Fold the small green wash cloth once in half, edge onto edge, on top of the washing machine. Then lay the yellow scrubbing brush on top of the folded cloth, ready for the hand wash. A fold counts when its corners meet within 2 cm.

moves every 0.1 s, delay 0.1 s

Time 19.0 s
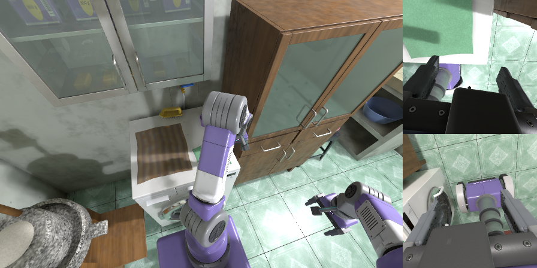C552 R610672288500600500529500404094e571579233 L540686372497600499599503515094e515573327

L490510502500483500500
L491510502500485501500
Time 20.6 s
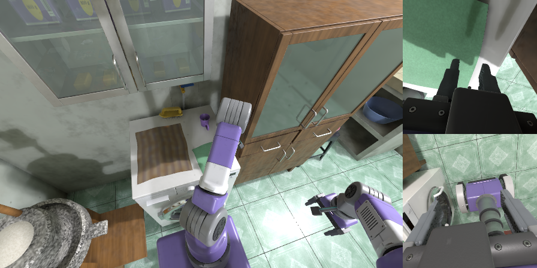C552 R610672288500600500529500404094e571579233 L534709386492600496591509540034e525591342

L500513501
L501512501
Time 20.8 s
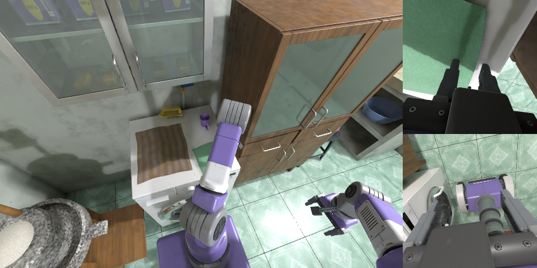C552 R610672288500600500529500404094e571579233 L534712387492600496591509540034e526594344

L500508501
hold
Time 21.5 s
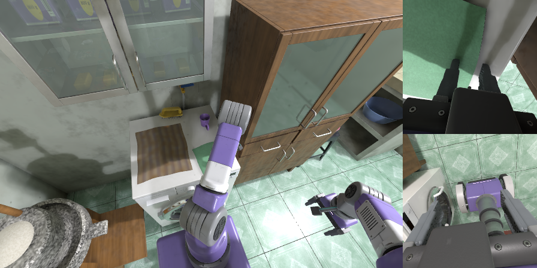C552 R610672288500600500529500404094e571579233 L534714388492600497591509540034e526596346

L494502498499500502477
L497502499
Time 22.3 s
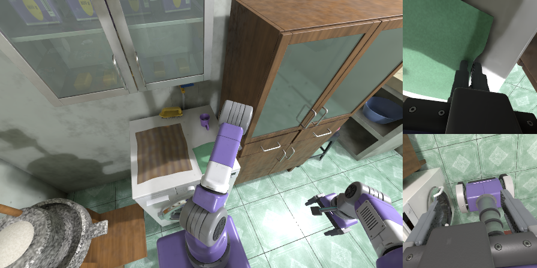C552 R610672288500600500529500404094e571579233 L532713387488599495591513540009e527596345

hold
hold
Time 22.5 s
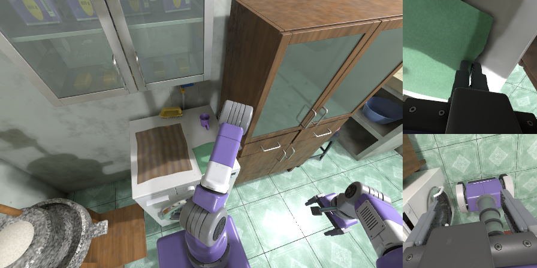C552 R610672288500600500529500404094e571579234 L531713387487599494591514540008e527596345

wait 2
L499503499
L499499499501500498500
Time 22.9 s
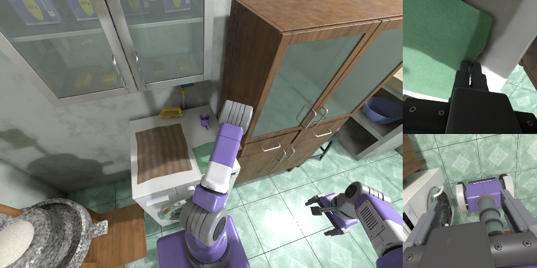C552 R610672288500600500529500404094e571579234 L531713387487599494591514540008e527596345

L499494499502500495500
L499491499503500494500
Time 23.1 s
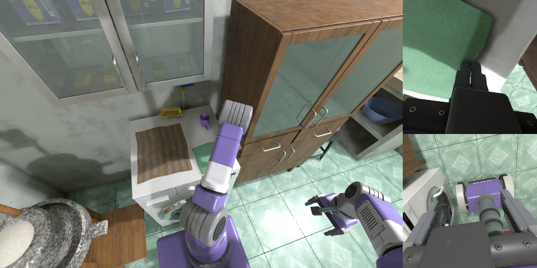C552 R610672288500600500529500404094e571579233 L531713386488599495591513540006e526595345

L499489499503500493500
L498487498503500492500
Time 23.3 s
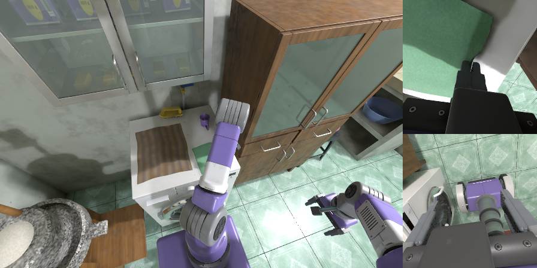C552 R610672288500600500529500404094e571579233 L531710386493600497591508540004e524592344

L495485498504500491500
L493483497505500490500
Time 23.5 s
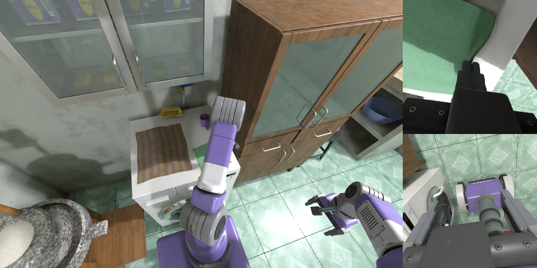C552 R610672288500600500529500404094e571579233 L530708386499600500592501540003e519589343

L492482497504500490500
L494486497503501492500
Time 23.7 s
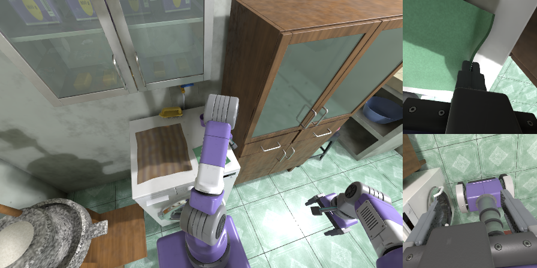C552 R610672288500600500529500404094e571579233 L529704385506600504591493540003e513585341

L496491498502500494500
L498495499501500496500
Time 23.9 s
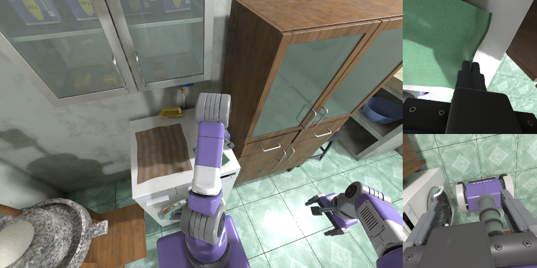C552 R610672288500600500529500404094e571579233 L527701385513599506591486539003e508582339

hold
hold
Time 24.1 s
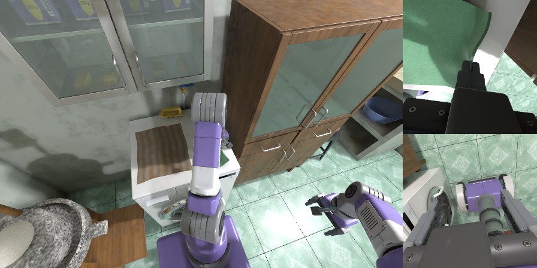C552 R610672288500600500529500404094e571579233 L527699384516598507590483539003e506581338

hold
hold
L494498498501500497500
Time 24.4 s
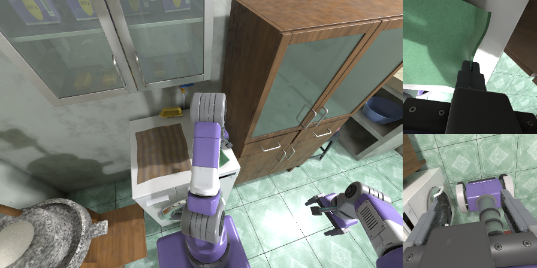C552 R610672288500600500529500404094e571579233 L527699384516598507590482539003e506581338

L487495495503500494500
L482493492504500490500
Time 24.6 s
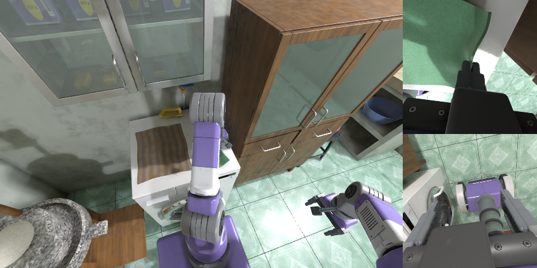C552 R610672288500600500529500404094e571579233 L526699384518598507590481539003e504580337

L479492490505500488500
L476494490505500487500
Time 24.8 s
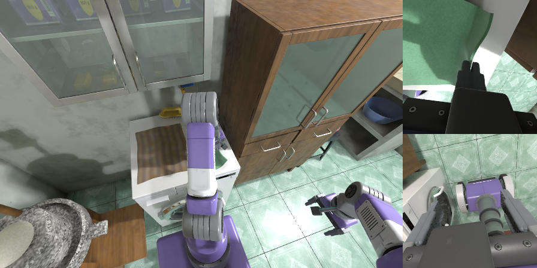C552 R610672288500600500529500404094e571579233 L522698382525596510588473538003e498579336

L475498490505501487500
L475504490506501487500
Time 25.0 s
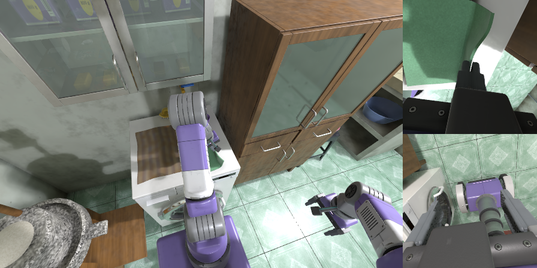C552 R610672288500600500529500404094e571579233 L517696380534593514585464537003e490578333

L475508490506500487500e468511500
L475510491505500487500e473514503
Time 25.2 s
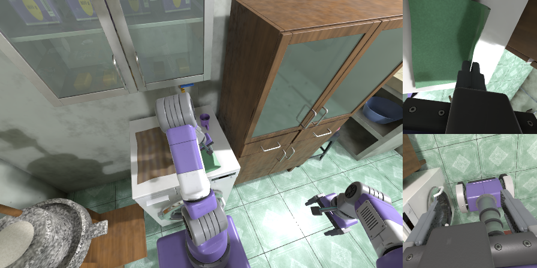C552 R610672288500600500529500404094e571579233 L511697377542589518582454535003e482579332

L477512492505500488500e477517506
L479514492505500490500e480519507
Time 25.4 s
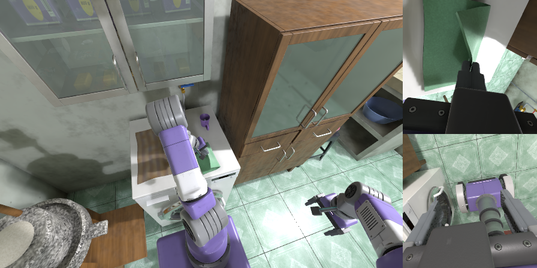C552 R610672288500600500529500404094e571579233 L506699375551583521576445533003e476582332

L480515492504500491500e482520508
L483515493503500493500e485520509
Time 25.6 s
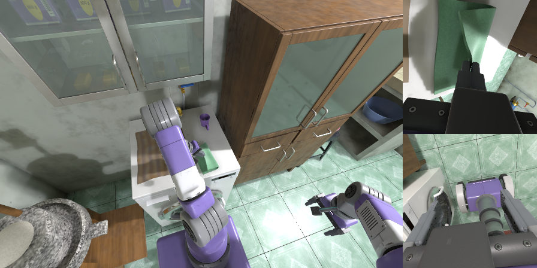C552 R610672288500600500529500404094e571579233 L501702373557578525572438531003e471586334

L487515495503500494500e488519510
L491515496502500496500e492518510
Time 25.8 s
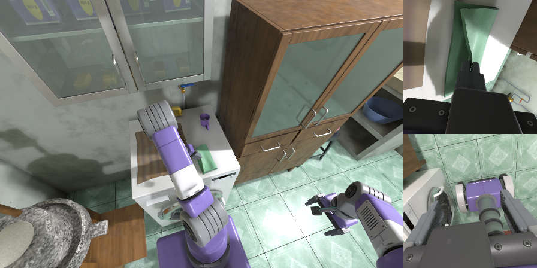C552 R610672288500600500529500404094e571579233 L497705372562574527568433529003e468590336

L495513498501500498513e495514507
L498507499
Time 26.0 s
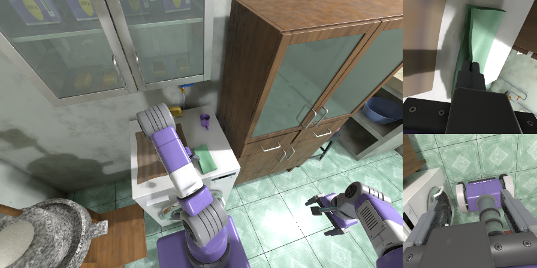C552 R610672288500600500529500404094e571579233 L495709371564571528566430528003e466594338

L499503499
hold
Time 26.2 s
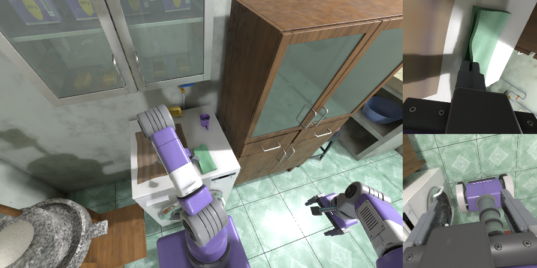C552 R610672287500600500529500404094e571579233 L495710371565571528565429528003e465596339

hold
hold
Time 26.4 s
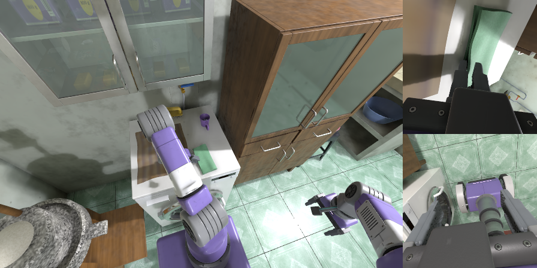C552 R610672288500600500529500404094e571579233 L495711371565571528565429528016e465596339

hold
hold
L495491498
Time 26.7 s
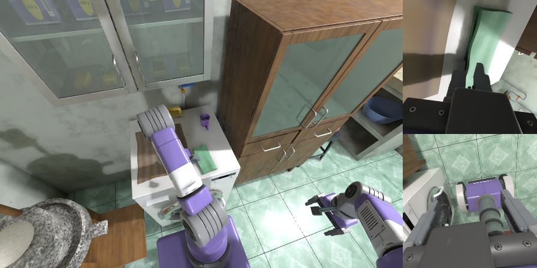C552 R610672288500600500529500404094e571579233 L495711371565571528565429528016e465596339

L489483496500500500504
L486481499500499500500
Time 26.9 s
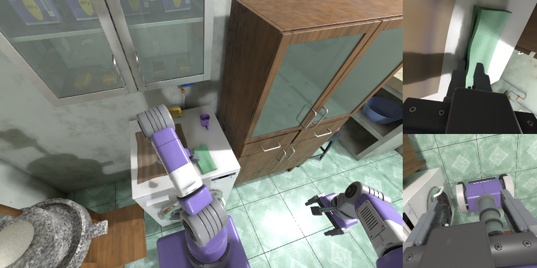C552 R610672287500600500529500404094e571579233 L494709370565571528565429528016e466595338

L486482506500497500512
L485482520500492499500
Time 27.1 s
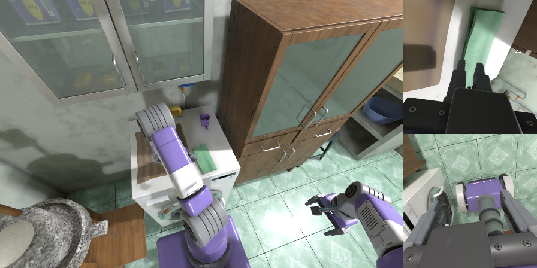C552 R610672288500600500529500404094e571579233 L491705370564571529565430528016e466591336

L484484533500486499507
L484488539500483500500
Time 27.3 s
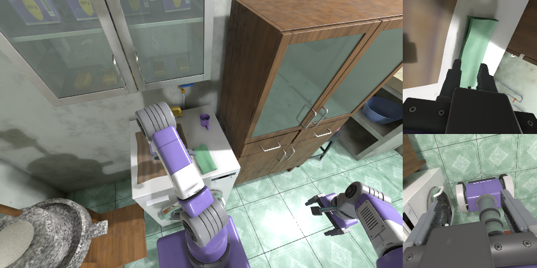C552 R610672288500600500529500404094e571579233 L487701374563571532563429532028e467589335

L483492541500482500505
L483494541500481500500
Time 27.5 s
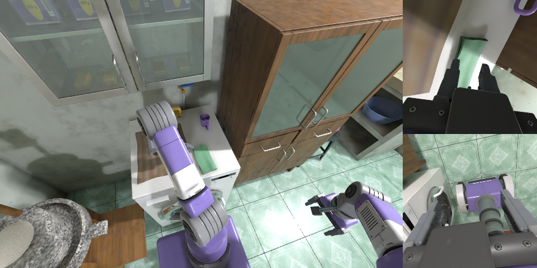C552 R610672288500600500529500404094e571579233 L484698382558571540558429540033e469588335

L482496540500481500504
L482496540501481500500
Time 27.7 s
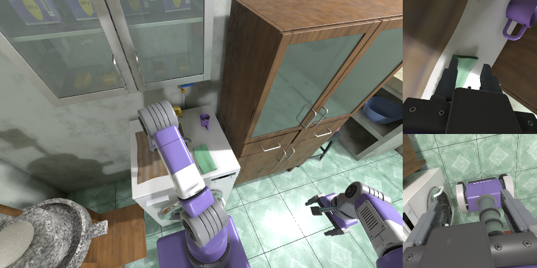C552 R610672288500600500529500404094e571579233 L480697391552571548552429548038e469589335

L482496540501481501505
L482495539500481501500
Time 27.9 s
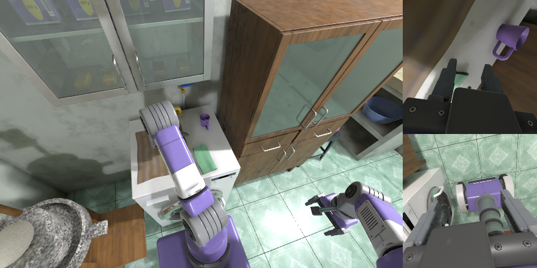C552 R610672288500600500529500404094e571579233 L476696400545571555544429555042e470589336

L482495539500481500500
L481495539500481500500
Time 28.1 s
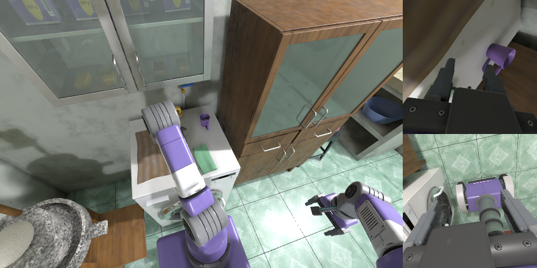C552 R610672288500600500529500404094e571579233 L472695409536571561536429561047e471590338

L482494539500481500500
L481494539500481501500
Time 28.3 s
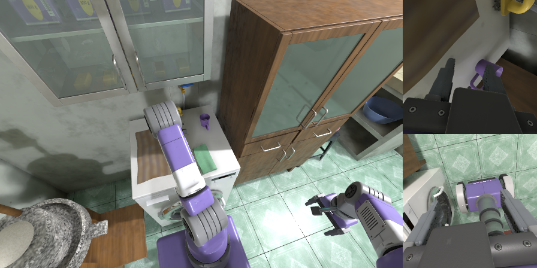C552 R610672288500600500529500404094e571579233 L467693418528571565527429565047e472592339

L481494540500481501503
L481493540500481500500
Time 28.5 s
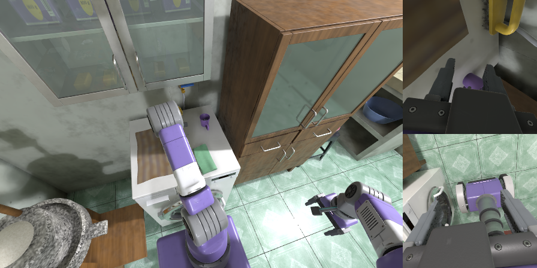C552 R610672288500600500529500404094e571579233 L463692426518571568517430569047e473594341

L480493539500481500500
L481494536500482501500
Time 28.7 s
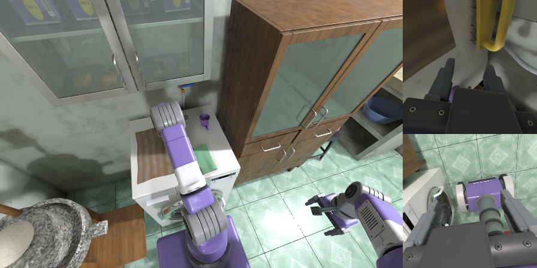C552 R610672288500600500529500404094e571579233 L459690435508571570507430571050e474597344

L483494532500484501500
L487494525501488501500
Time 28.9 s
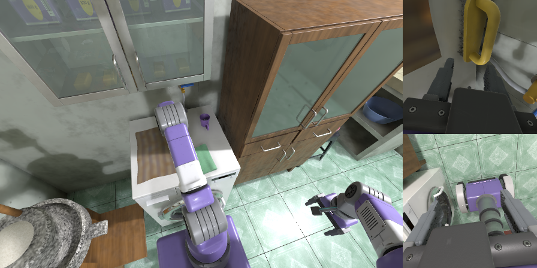C552 R610672288500600500529500404094e571579233 L455689443498571570497430571050e477601347

L492496518501492501500
L495498509500495501500
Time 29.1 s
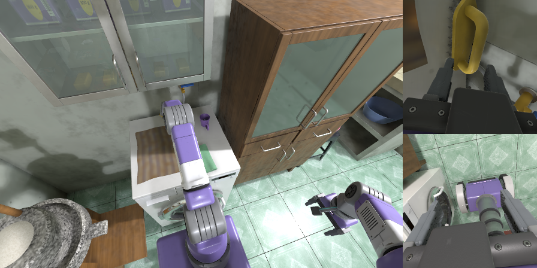C552 R610672287500600500529500404094e571579233 L452688449491571570491429570050e481604351

L499499503
L500500500500500500500
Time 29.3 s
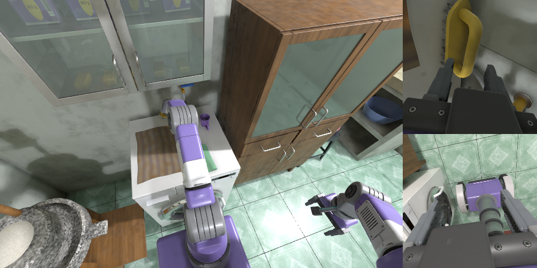C552 R610672288500600500529500404094e571579233 L451687451488571570488429570050e484606352

hold
hold
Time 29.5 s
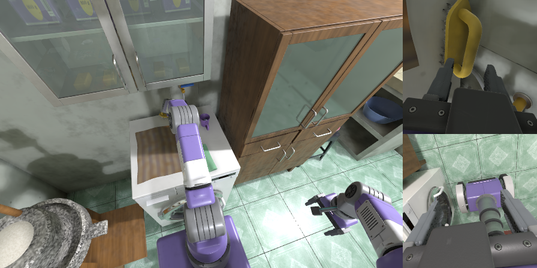C552 R610672288500600500529500404094e571579233 L451687451488571570488429570050e484606352

L499506506
L497511511500501500500
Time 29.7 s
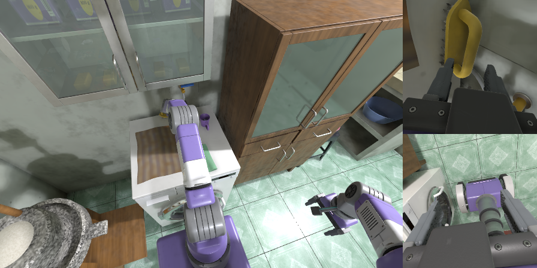C552 R610672288500600500529500404094e571579233 L451687451488571570488429570050e484606352

L496514514
L495514515500501500500
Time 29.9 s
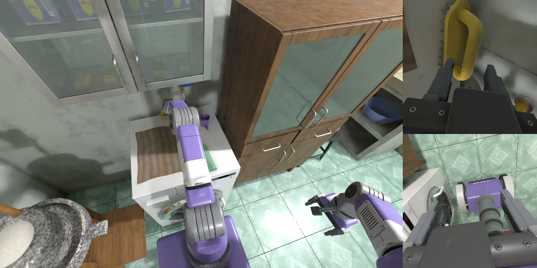C552 R610672288500600500529500404094e571579233 L450690454489571570488429570050e484611354

L496514515500502500500
L496514515
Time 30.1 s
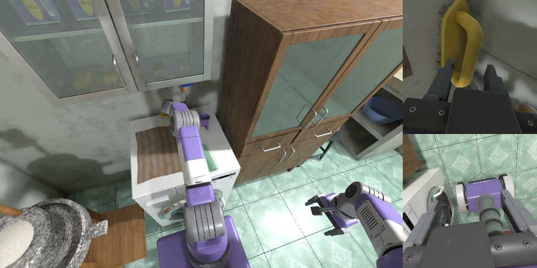C552 R610672288500600500529500404094e571579233 L449693457489571570489430570050e485617356

L495513514
L497511512501501500500
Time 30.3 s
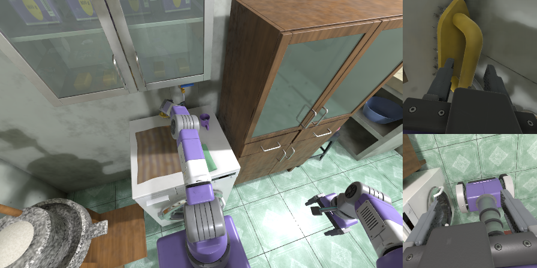C552 R610672288500600500529500404094e571579233 L448696460490571570490430570050e484624358

L498506507
hold
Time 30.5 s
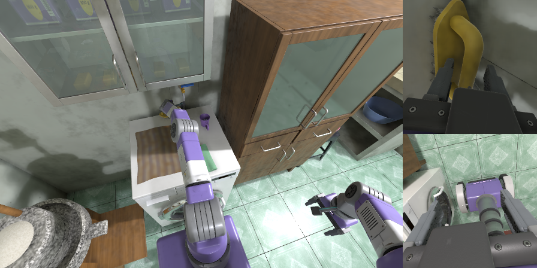C552 R610672288500600500529500404094e571579233 L448699463491571570490430570050e483631358

hold
L500500500500500500460
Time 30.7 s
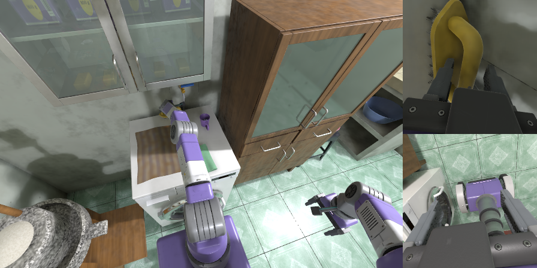C552 R610672288500600500529500404094e571579233 L447699464491571570491429570050e482632358

L500500500500500500460
L500500500500500500460
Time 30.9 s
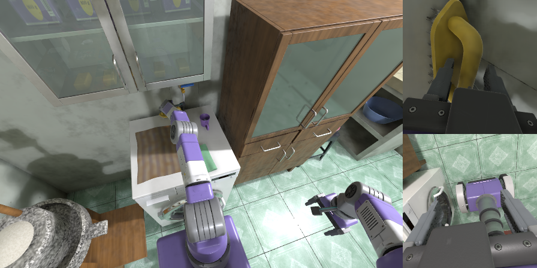C552 R610672288500600500529500404094e571579233 L447699464491571570491429570050e482632358

hold
L500500499500500500461
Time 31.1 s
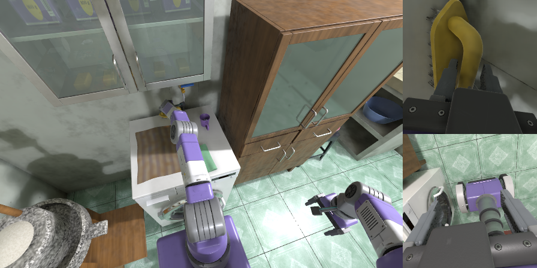C552 R610672288500600500529500404094e571579233 L447699464491571570491429570032e482632358

hold
L500499500
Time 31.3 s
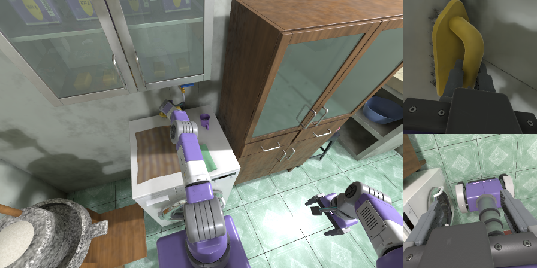C552 R610672288500600500529500404094e571579233 L447699463491571570491429570023e482632358

L501492499
L502485498
